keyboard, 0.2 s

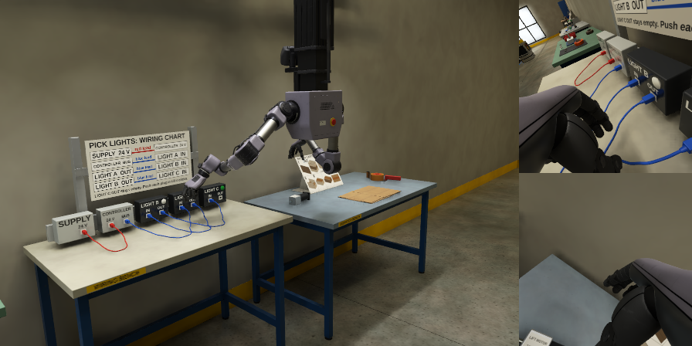R 238 433 2723, 0 100 0, -68 0 74, 96, tips 15 -12 123, 26 105 124, 5 106 125, -16 106 122, -40 102 103. L -386 535 2104, -18 97 19, 72 0 69, 33, tips 15 -23 124, 23 -71 125, 5 -71 125, -11 -40 66, -27 -37 60. Base. Camera 677, -1 19 98, 100 3 0

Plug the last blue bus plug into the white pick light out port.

esc
